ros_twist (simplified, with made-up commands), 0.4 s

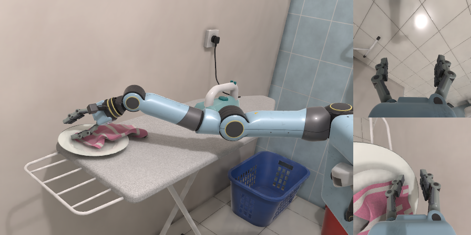R 909 -286 919, 82 -8 -57, 45 -51 73, 40. L 501 241 587, -1 0 -100, 0 100 0, 104. Camera 705 738 1426, -11 -91 -39, -99 7 12

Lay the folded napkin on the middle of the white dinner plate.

right_twist: {linear: {x: -0.003, y: -0.015, z: -0.005}, angular: {x: 0.40, y: -0.04, z: -0.27}}
right_gripper: {position: 0.040}
left_twist: {linear: {x: 0.000, y: 0.000, z: 0.000}, angular: {x: 0.00, y: 0.00, z: 0.00}}
left_gripper: {position: 0.104}
